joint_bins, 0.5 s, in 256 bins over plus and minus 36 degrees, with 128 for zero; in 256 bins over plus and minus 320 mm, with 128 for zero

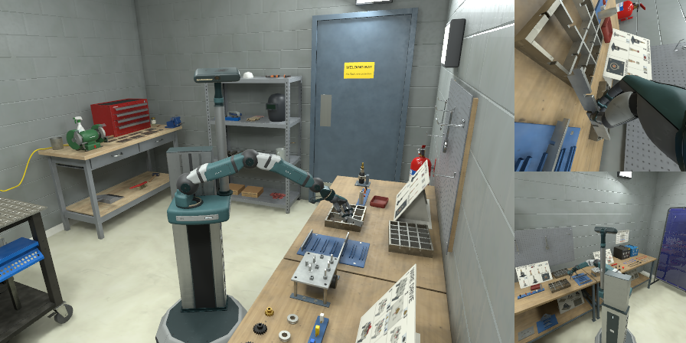R joints -88 63 57 10 -52, 112 803 106, 49 36 -79, -59 80 0, 1, tips 16 39 124, 21 54 126, 4 55 125. Torso joints 639. Base. Camera 1684 326 900, -95 2 -32, 3 100 -3

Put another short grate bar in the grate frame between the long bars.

128 128 128 128 128 0 128 128 128 128 128 128 128 128 128 128 184 135 180
